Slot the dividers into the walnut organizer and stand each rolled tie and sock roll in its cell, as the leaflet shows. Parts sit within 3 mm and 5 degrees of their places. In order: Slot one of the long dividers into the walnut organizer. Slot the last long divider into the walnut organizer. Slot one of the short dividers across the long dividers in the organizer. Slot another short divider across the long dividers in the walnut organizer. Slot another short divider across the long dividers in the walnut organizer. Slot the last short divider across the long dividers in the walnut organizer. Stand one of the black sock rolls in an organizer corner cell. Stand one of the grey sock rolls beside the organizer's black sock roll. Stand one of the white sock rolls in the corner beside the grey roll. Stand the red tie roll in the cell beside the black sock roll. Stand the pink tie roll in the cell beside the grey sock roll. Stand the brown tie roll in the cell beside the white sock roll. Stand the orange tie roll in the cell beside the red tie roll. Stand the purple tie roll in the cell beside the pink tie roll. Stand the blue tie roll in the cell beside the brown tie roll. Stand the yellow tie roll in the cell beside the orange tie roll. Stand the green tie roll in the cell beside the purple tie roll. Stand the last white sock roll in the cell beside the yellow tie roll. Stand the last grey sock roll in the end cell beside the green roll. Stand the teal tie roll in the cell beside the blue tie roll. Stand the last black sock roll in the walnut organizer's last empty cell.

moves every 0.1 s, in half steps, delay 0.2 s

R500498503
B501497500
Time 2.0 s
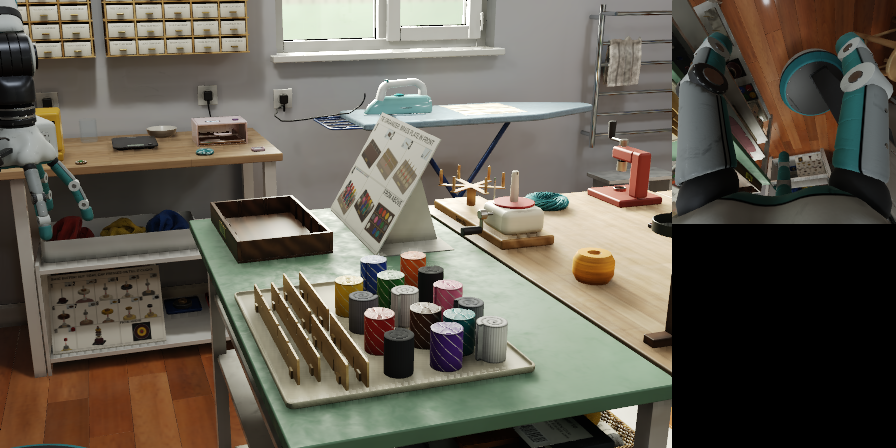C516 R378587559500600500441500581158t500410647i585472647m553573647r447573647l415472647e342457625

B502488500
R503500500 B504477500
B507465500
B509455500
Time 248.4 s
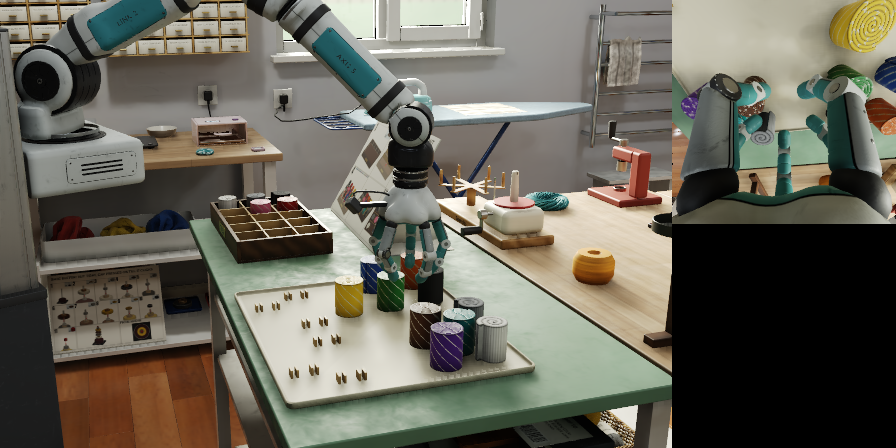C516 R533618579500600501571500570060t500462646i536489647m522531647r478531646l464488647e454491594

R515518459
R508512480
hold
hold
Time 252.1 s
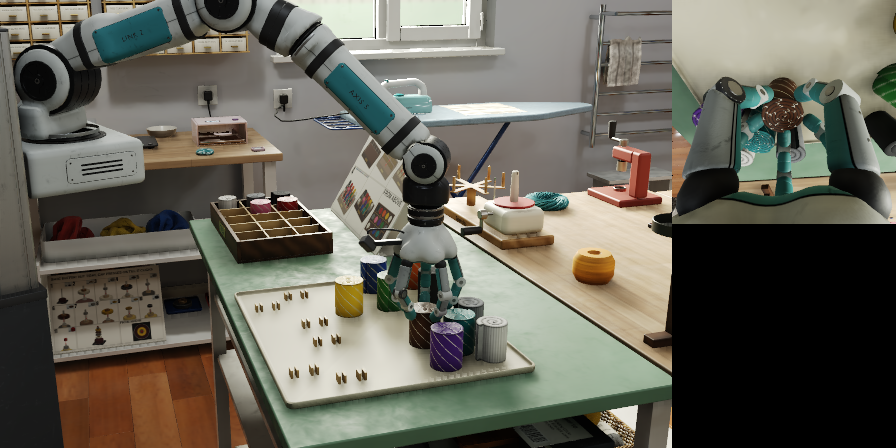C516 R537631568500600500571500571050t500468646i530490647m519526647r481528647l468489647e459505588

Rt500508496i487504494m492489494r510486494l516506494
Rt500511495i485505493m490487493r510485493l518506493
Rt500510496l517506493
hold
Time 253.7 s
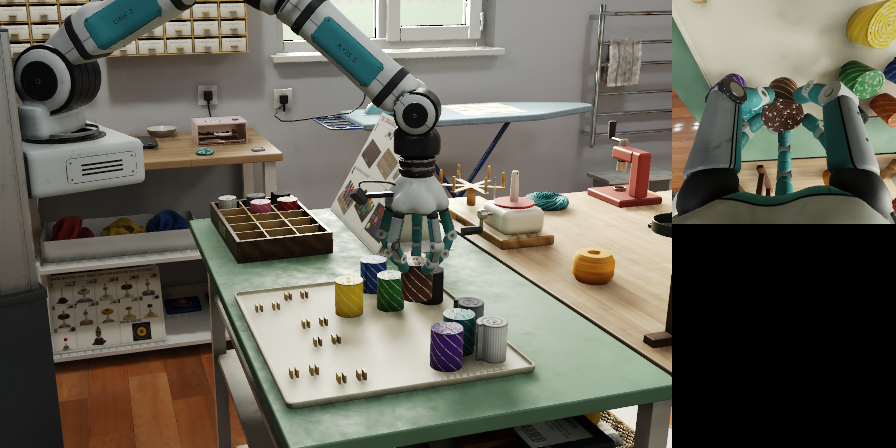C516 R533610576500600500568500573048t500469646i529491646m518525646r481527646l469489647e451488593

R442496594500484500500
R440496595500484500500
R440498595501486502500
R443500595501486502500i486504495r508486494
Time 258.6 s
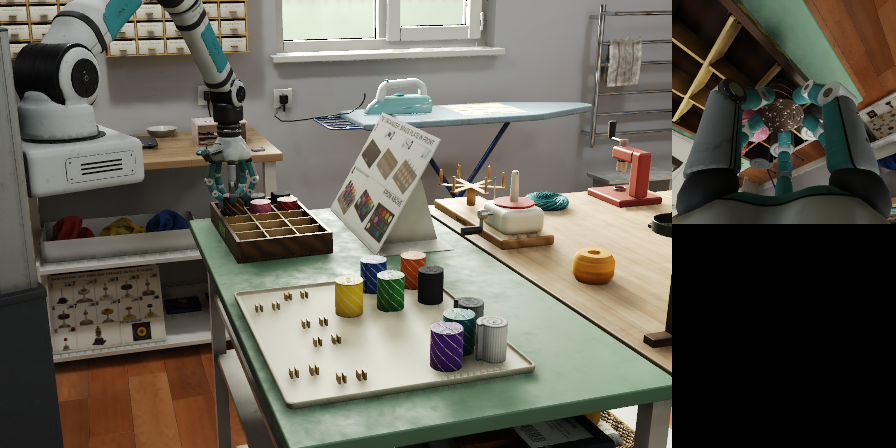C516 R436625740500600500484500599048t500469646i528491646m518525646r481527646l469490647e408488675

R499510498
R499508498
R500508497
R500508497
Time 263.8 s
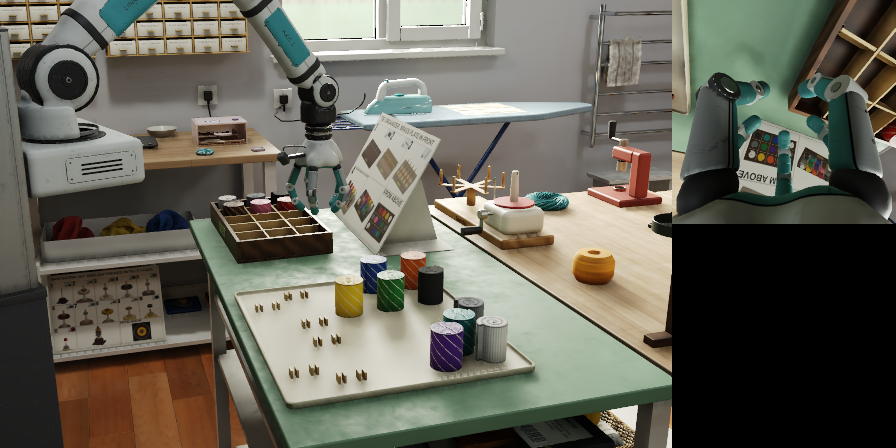C516 R493617683499600500524500597062t500461646i537488647m523531647r477532647l463488646e434479645

R574500422499516498500
R574502422500516500500
R576502421500516500500
R576502421499516498500
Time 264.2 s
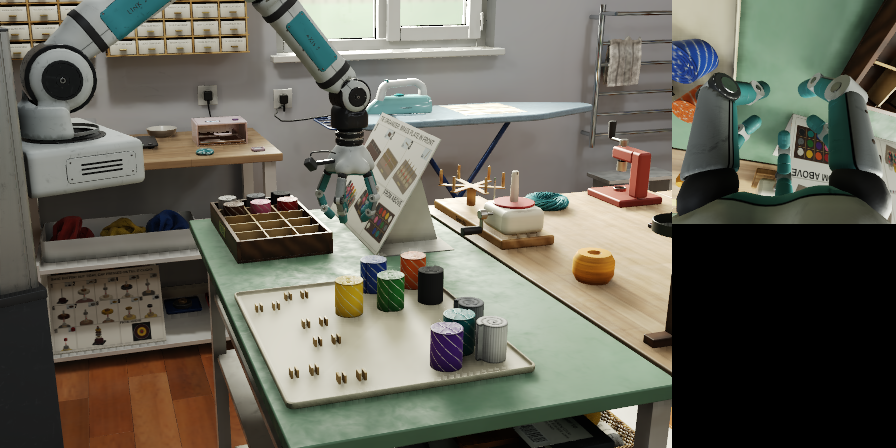C516 R510617666500600500536500593062t500461646i537488647m523531647r477532647l463488646e442483637

R573502423499516498500
R569504425499514498500
R561510434499512498500
R551514444500508497500
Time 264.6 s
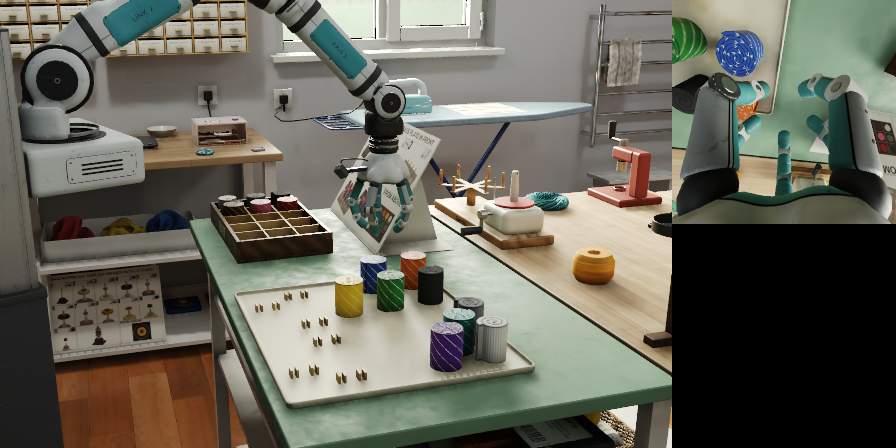C516 R527618650499600500547500588062t500461646i537488647m523531647r477532647l463488646e450489629

R537518456502504499500
R528518467500502500500
R514512482
hold
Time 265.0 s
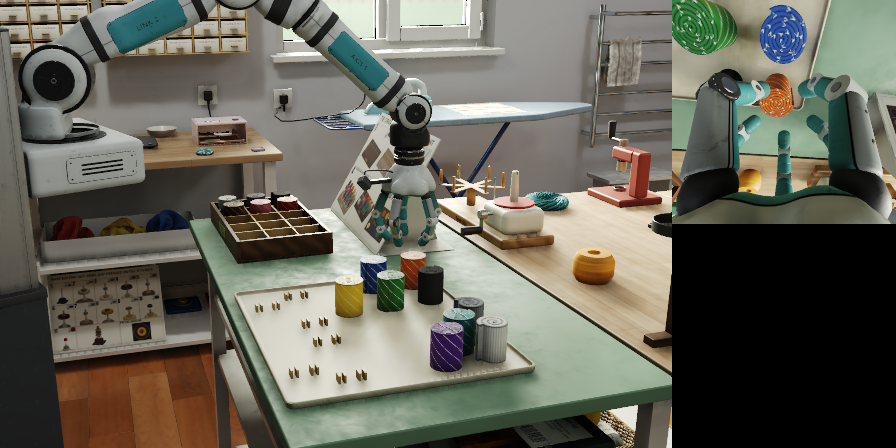C516 R537622638499600501551500586062t500461646i537488647m523531647r477532647l463488646e456497623

hold
hold
hold
hold
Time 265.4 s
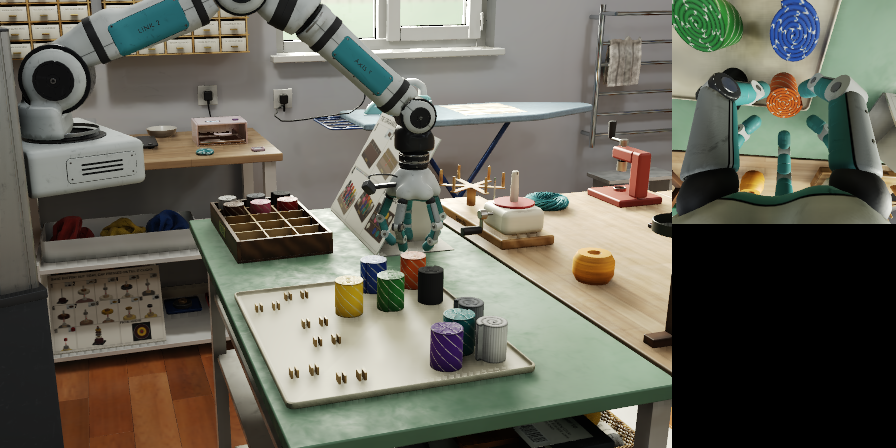C516 R538623637500600500551500586062t500461646i537488647m523531647r477532647l463488646e458499622

R498498501
R497498502
hold
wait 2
R500508500
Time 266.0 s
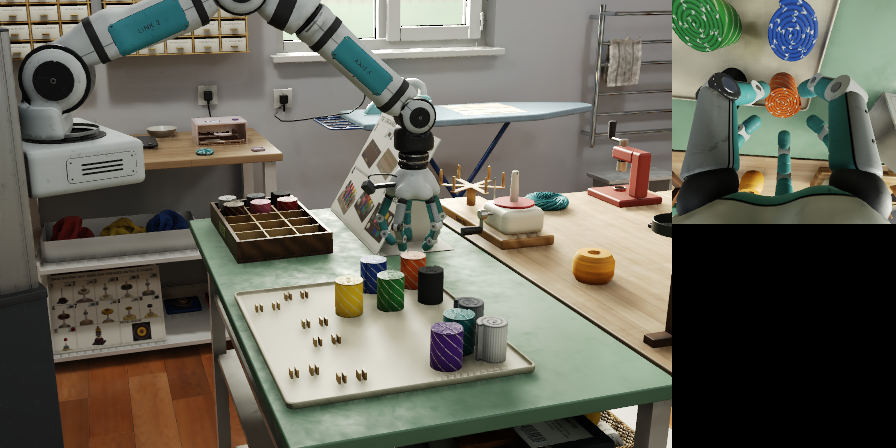C516 R538623637500600500551500586062t500461646i537488647m523531647r477532647l463488646e458499622

R502516499
R502520499
R502520499
R500520500
R500518500
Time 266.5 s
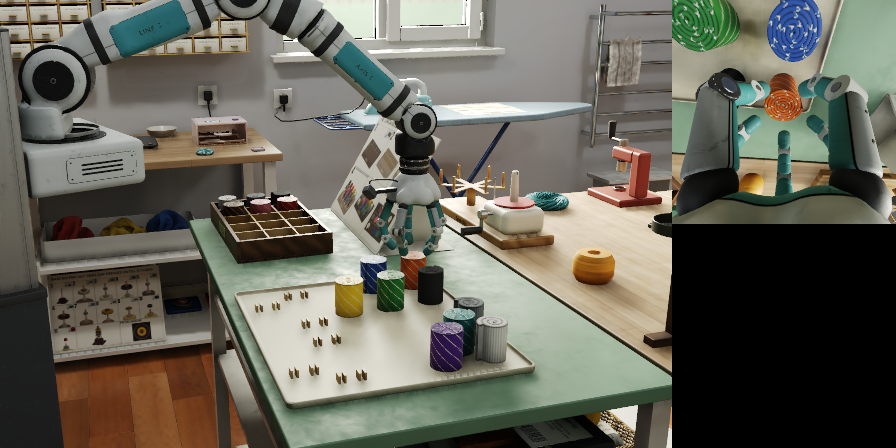C516 R539626637500600500551500586062t500461646i537488647m523531647r477532647l463488646e459502622

R499514498
R497510500
R497504500
hold
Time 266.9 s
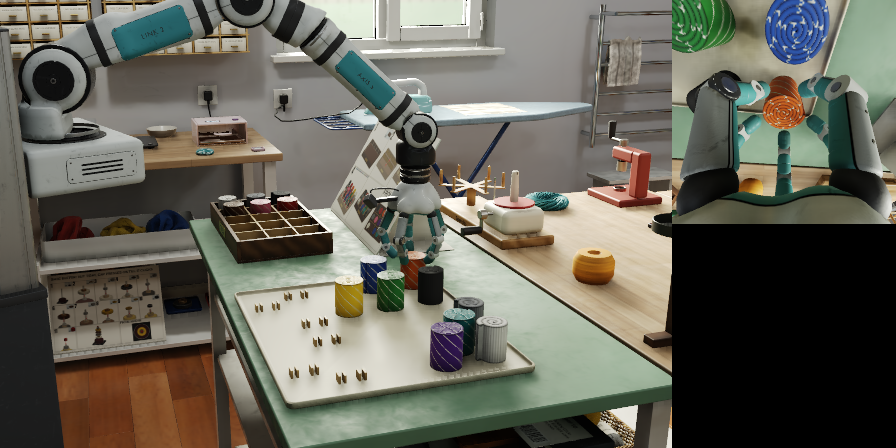C516 R539630637500600500551500586062t500461646i537488647m523531647r477532647l463488646e460505622

hold
Rt500501500i498501500m499498500r501498500l501500500
Rt500504500i495502500m497495500r503496500l504501500
Rt500508500i492503500m495493500r505493500l508502500
Rt500510500i490503500m494491500r506492500l510503500
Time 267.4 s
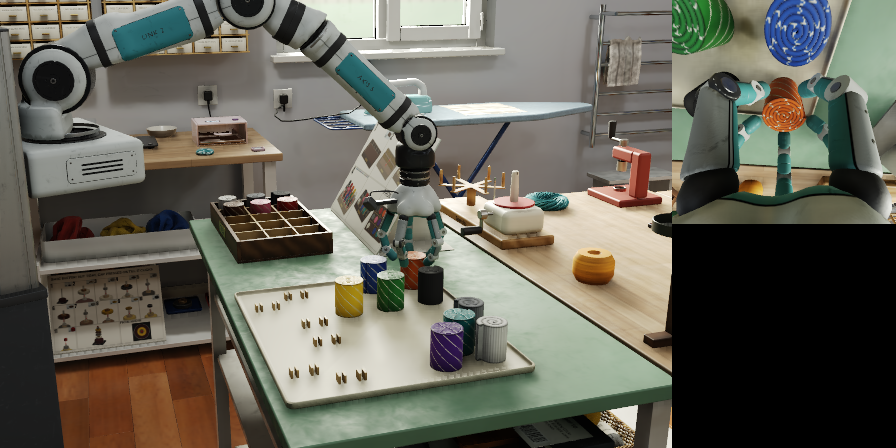C516 R539631637500600500551500586061t500461646i536488647m522531647r478531647l463488646e460505623

Rt500511500i490503500m497496500r506492500l511504500
Rt500502499i497501498m498497498r502497498l502501499
Rt500505497i491503495m494492495r505492495l507502496
Rt500509495i485504492m490486492r509487492l513504493
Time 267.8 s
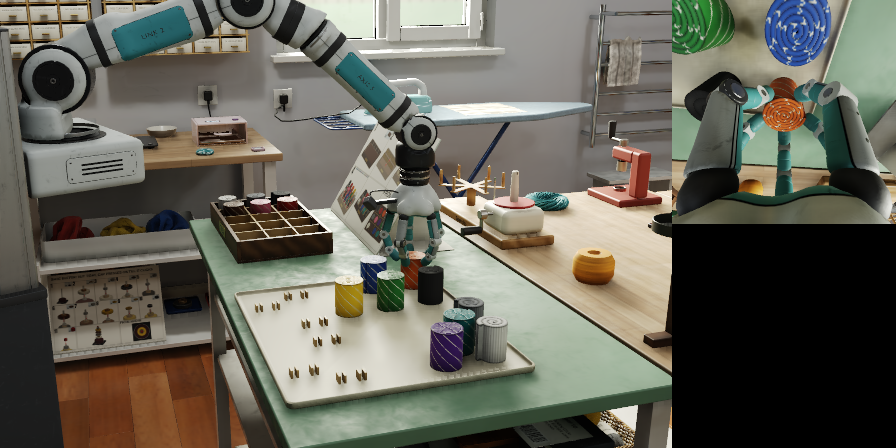C516 R539631637500600500551500586049t500468648i531490648m519526648r481526648l469490648e460505623

Rt500511495i484505493m490486493r509487493l515504493
Ri485505494m491487494
hold
hold
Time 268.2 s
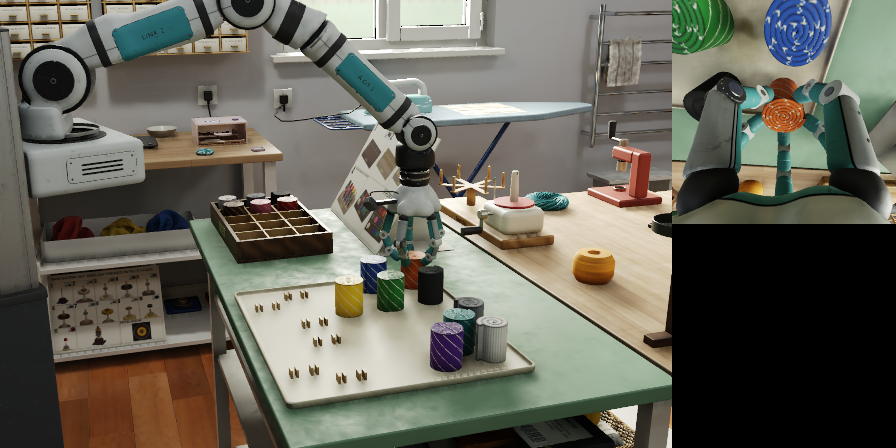C516 R539631638500600500551500586047t500468646i530490646m518525646r482525646l470490646e460505623

Rr509488494
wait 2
R499476498
R497452500
R497428502500496500500
R493416510500492500500
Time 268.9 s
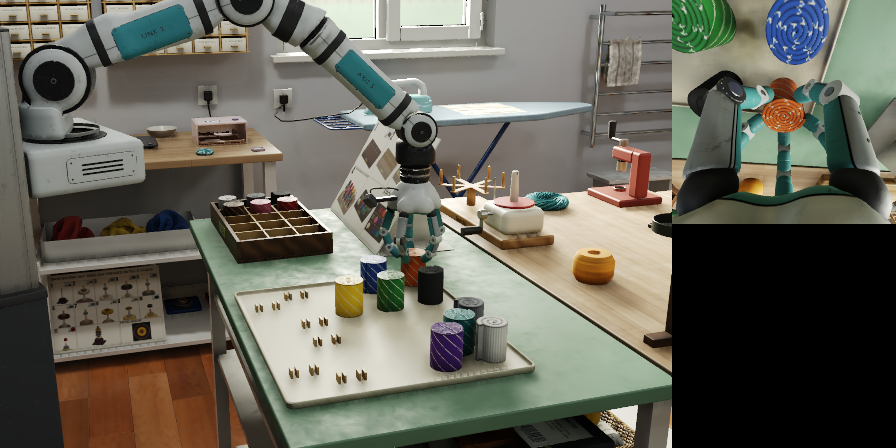C516 R539628637500600500551500586047t500468646i530490646m518525646r482525646l470490646e460504622

R476422535500486500500
R458438562500482500500
R445462581500480500500
R441482589500480500500
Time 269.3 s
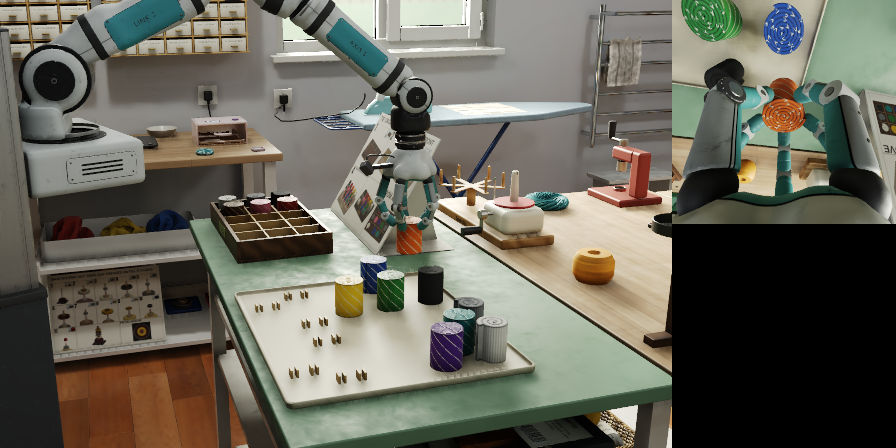C516 R536612643500600500545500590047t500468646i530490646m518525646r482525646l470490646e454493623

R438494592500480500500
R438496592500480500500
R438494592501480502500
R440496591501480502500
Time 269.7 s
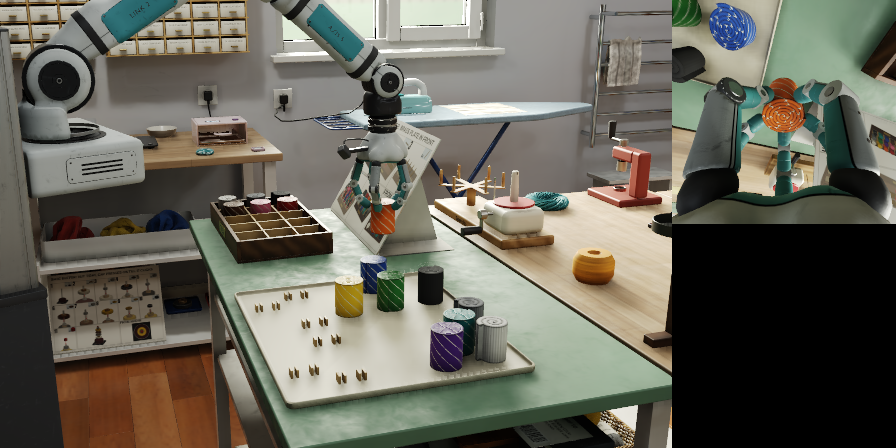C516 R523609662501600500531500595047t500468646i530490646m518525646r482525646l470490646e447486632

R440496591500480500500
R437498590500480500500
R437498590501480502500
R440498591501480502500
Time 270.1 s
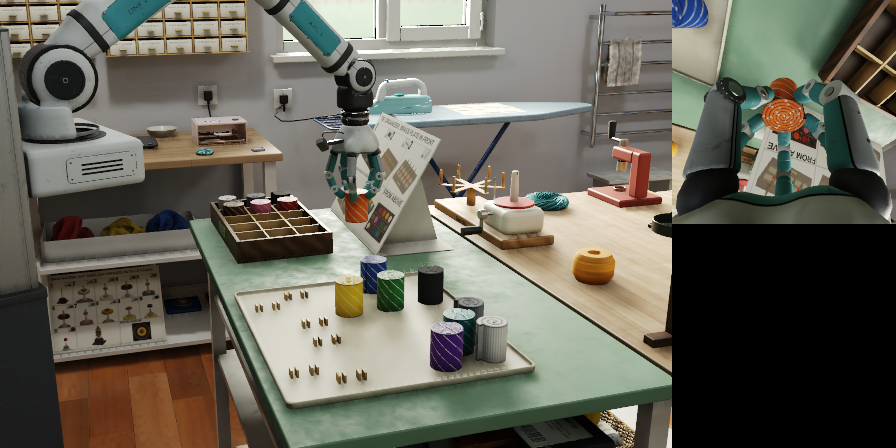C516 R510608682500600499516501599047t500468646i530490646m518525646r482525646l470490646e440483641

R440498591501480502500
R440500591500480500500
R440500591502480499500
R438500592503480500500
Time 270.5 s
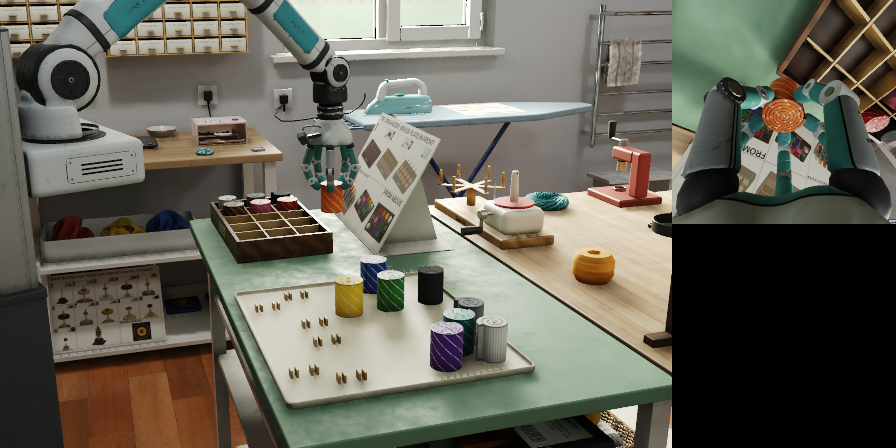C516 R496608702500600499501501600047t500468646i530490646m518525646r482525646l470490646e434483650

R440500588501480502500
R443504585500480500500
R449514573500480500500
R459522559503480500500
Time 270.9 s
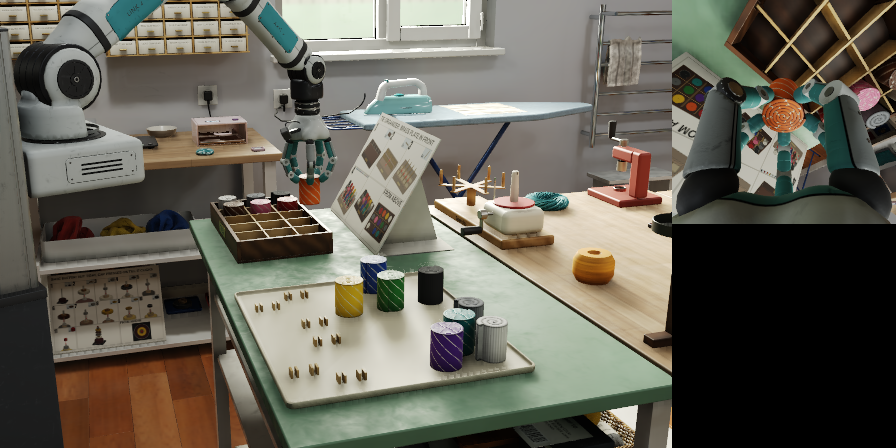C516 R483609722500600499485501599047t500468646i530490646m518525646r482525646l470490646e428485660

R473534537503482500500
R485542521503484500500
R493542507
R498538501500498500500
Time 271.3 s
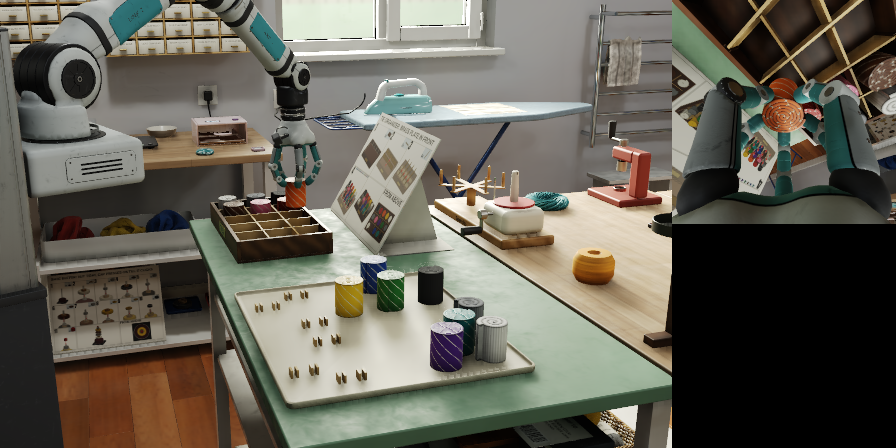C516 R475615734500600500472500596047t500468646i530490646m518525646r482525646l470490646e425491668

R499532498
R498526497
R498512497i485504494
R500502497
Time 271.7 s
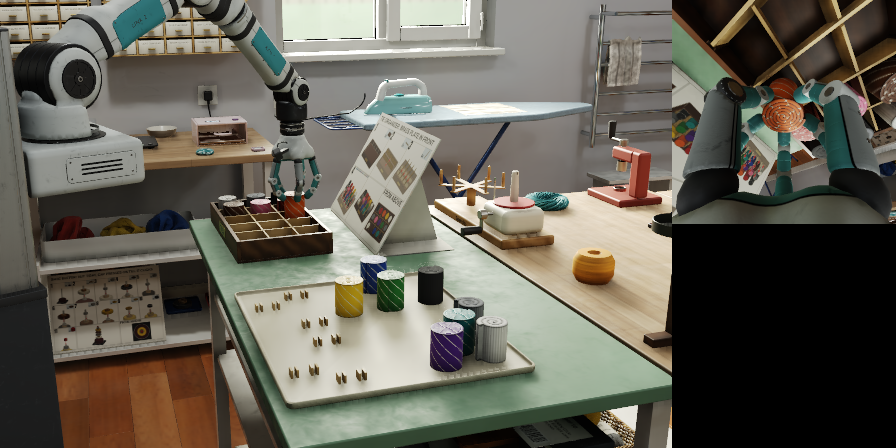C516 R474624735500600499469501595047t500468646i530490646m518525646r482525646l470490646e426497671

hold
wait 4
R501496494
hold
hold
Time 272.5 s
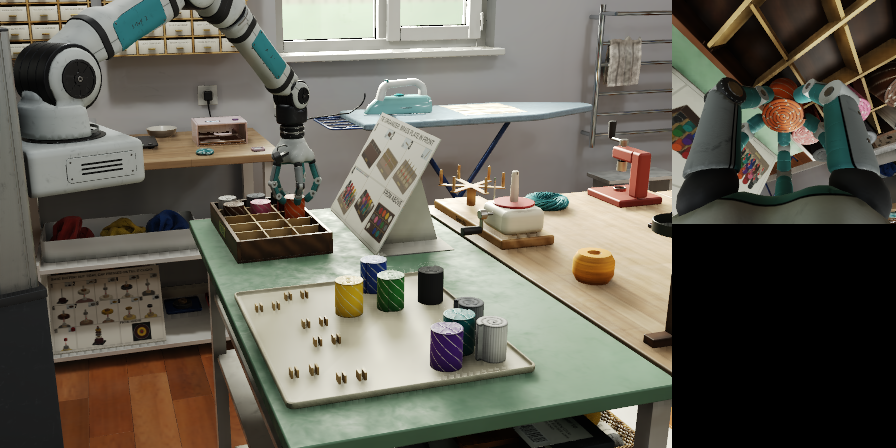C516 R474625735500600500469500595047t500468646i530490646m518525646r482525646l470490646e427498671

hold
R499500498
R499504498
R499508498
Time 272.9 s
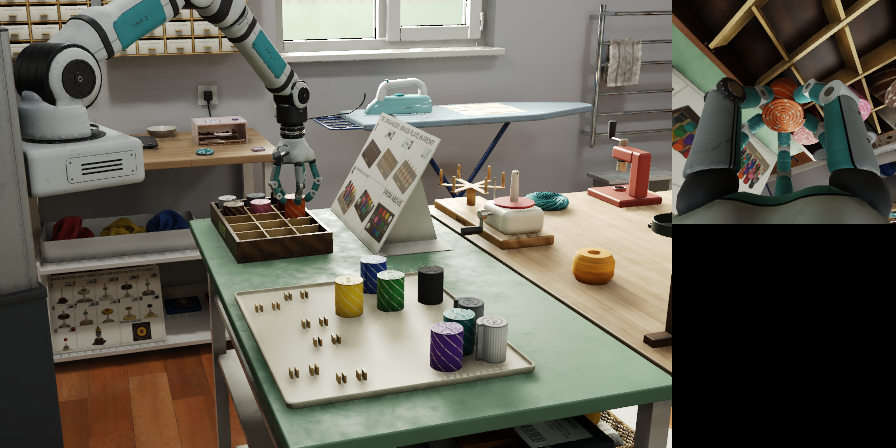C516 R475625734500600500469500595047t500468646i530490646m518525646r482525646l470490646e427498671

R502508499
R502508499
R500508497
R498508497
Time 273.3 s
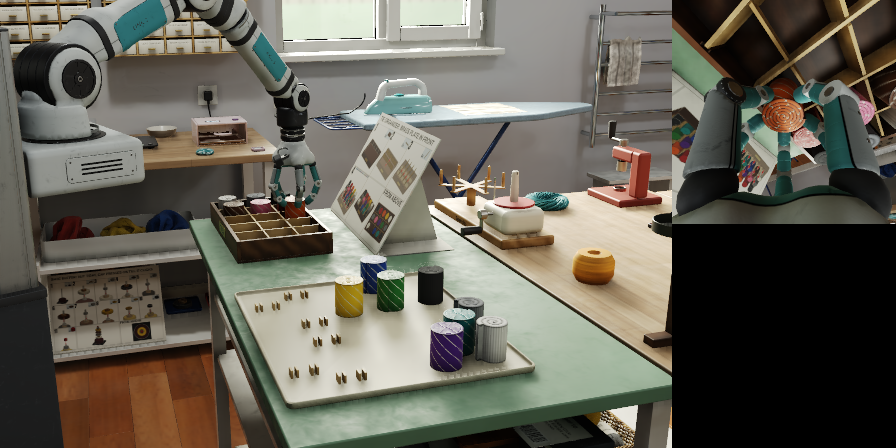C516 R475627735500600500469500595047t500468646i530490646m518525646r482525646l470490646e427499671

R498508497
R498506497
R500506497
R500506497t500511495m491488495r508488495l515503494
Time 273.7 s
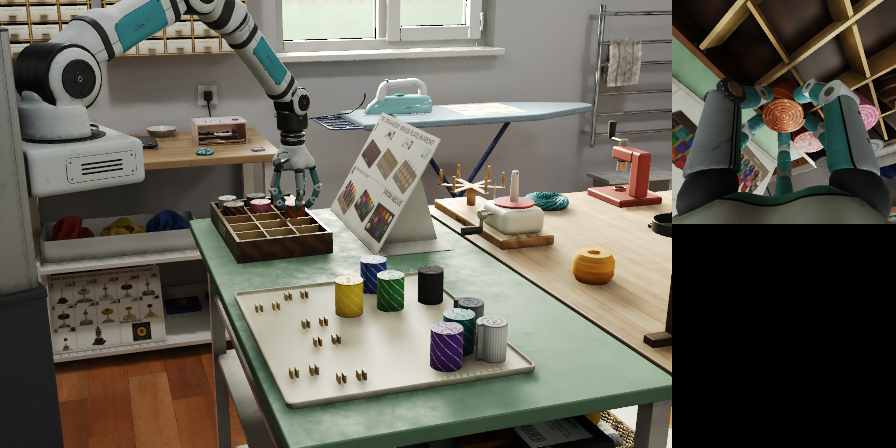C516 R475629735500600500469500595047t500468646i530490646m518525646r482525646l470490646e428501672

R500506497
R499504498
R498502497
R499498498
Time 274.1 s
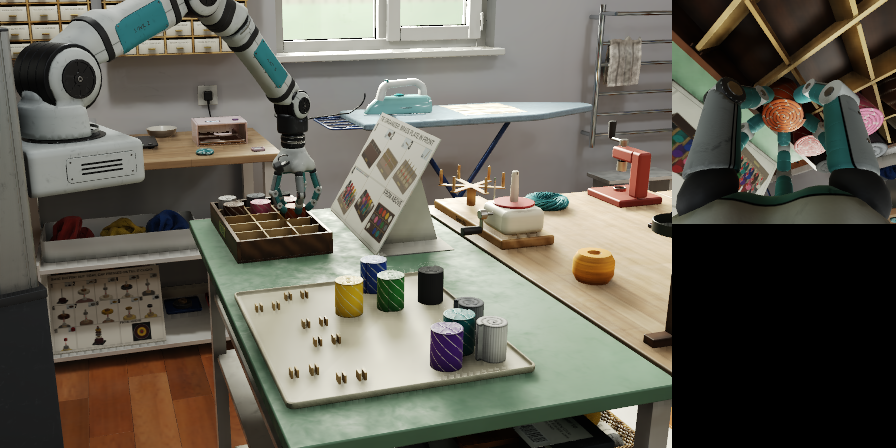C516 R475631735500600500469500595047t500468646i530490646m518525647r482525646l470490646e428502672

hold
R500498497
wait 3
Rt500507498i491502497m495493497r505493497l509502497
Rt500501500i498500500m499499500r501499500l502500500
Rt500499500i501500500m500501500r500501500l499500500
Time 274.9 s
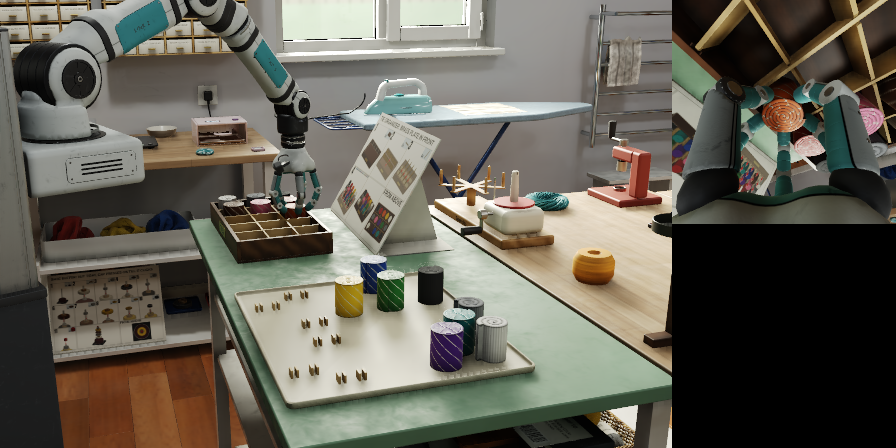C516 R475631735500600500469500595047t500468646i530490646m518525647r482525646l470490646e428502672

R498498497m500501500r500501500
Rt500500499i501500499r500500499l500500499
Rt500499500m501501500r499501500l499500500
Rt500497500i502499500m502502500r498502500l498499500
Rl498499500
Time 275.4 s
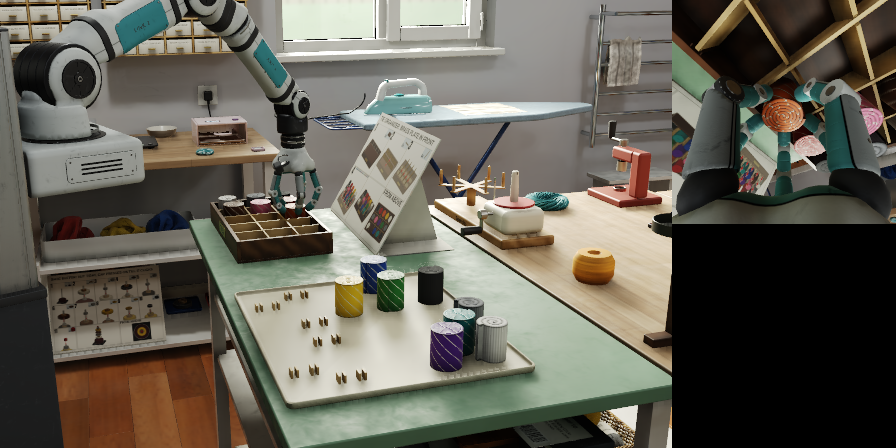C516 R475631735500600500469500595051t500465646i532490646m519527647r480527647l468489646e428502672

Rt500499500r499501500
Ri502499500m502502500r499502500
hold
Rl499500500
Ri501500500
Rm500500499
hold
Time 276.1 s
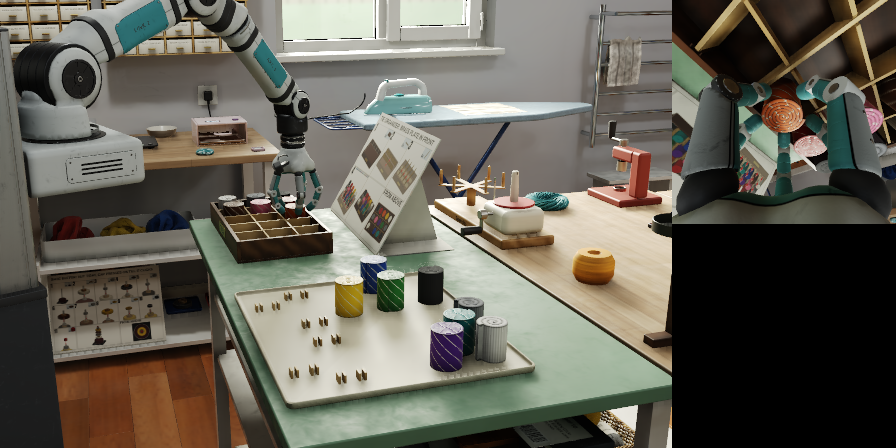C516 R475631735500600500469500595058t500463646i535489646m522530647r478530647l465488646e428502672

hold
R500480497
R501460494
R508446477
R514444455t500499500i501500500m500501500r499501500l499500500
R525454428500504500500
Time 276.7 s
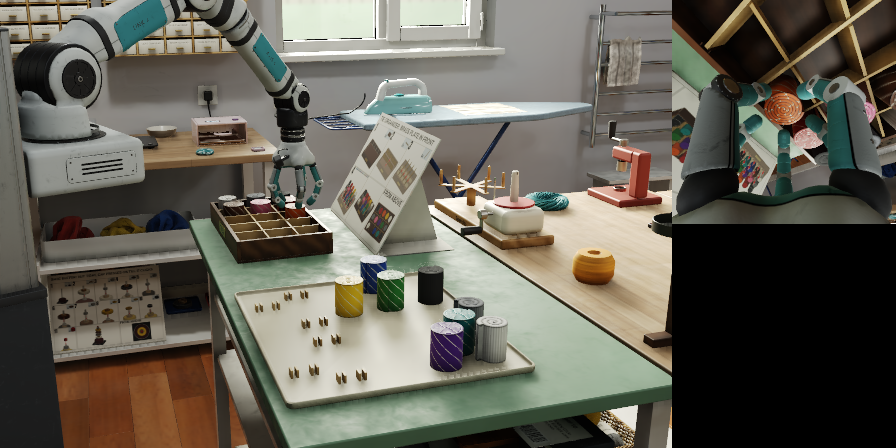C516 R475626734500600500469500595058t500463646i535489646m522530646r478530647l465488646e427499671

R531470406500508500500
R536484395500510500500
R537490394500512500500
R536494393500514500500
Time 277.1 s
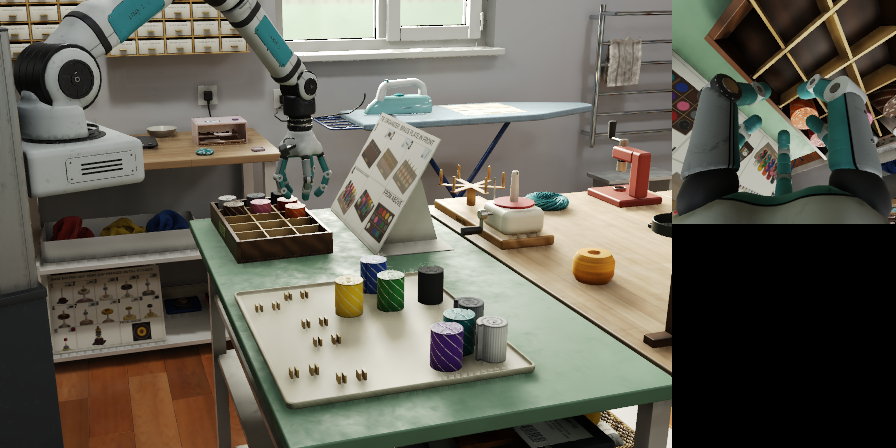C516 R481618718500600500473500596060t500462646i536488647m522530646r477531647l464488646e428488663

R534494394498514501500
R537496394498514501500
R539500393500514500500
R536500393500512500500
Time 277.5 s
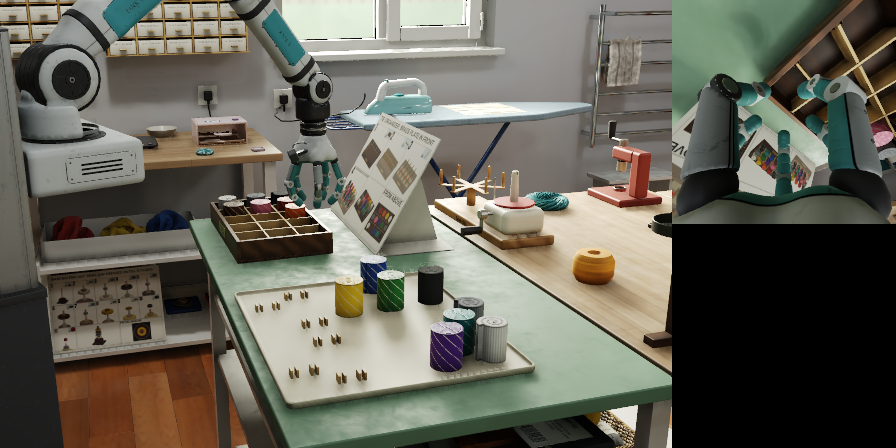C516 R489617695500600500483500599060t500462646i536488647m522530646r477531647l464488646e432482651

R534498394499512498500
R536498393499514498500
R537498394500514500500
R536498395498514501500
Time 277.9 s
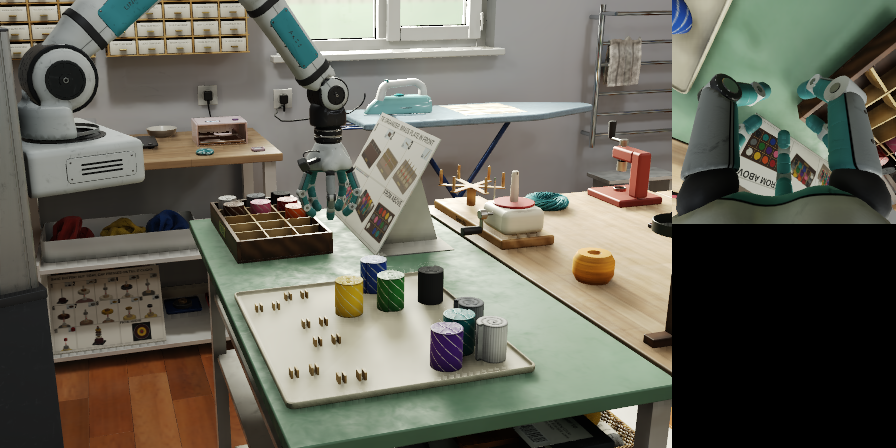C516 R498617672500600501493499600060t500462646i536488647m522530646r477531647l464488646e437479640

R536496395497514500500
R536498395499514498500
R537498394500512500500
R537498394500512500500
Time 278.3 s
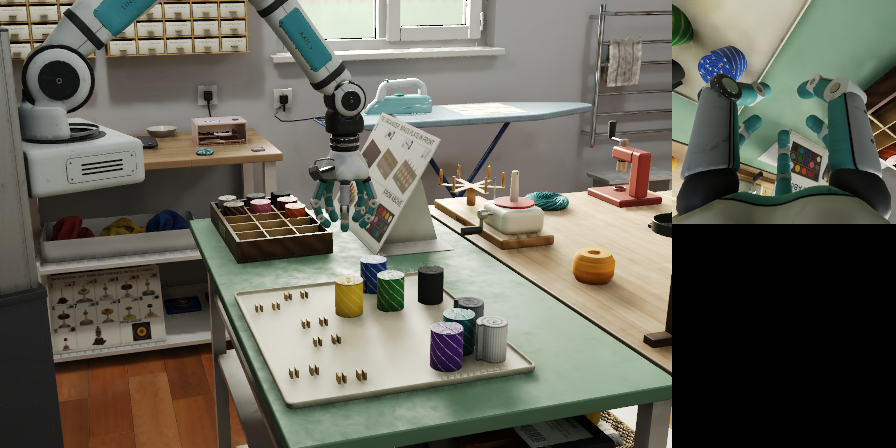C516 R506617650500600500503500600060t500462646i536488647m522530646r477531647l464488646e441478629

R537500394499514498500
R536500395497514500500
R537498397497514500500
R536498395500514500500
